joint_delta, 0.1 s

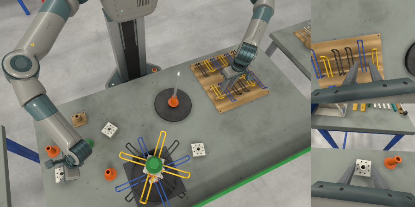R joints 88 42 -121 65 -106 78 -52, 684 -573 27, -7 -54 -84, -99 13 0, 57. L joints 81 52 -95 102 -98 79 50, 593 324 51, 0 0 -100, 0 -100 0, 38. Torso joints 725. Base. Camera 975 -267 944, -43 20 -88, 40 92 1

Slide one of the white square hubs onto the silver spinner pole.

R556516483616487527527490 B500500500
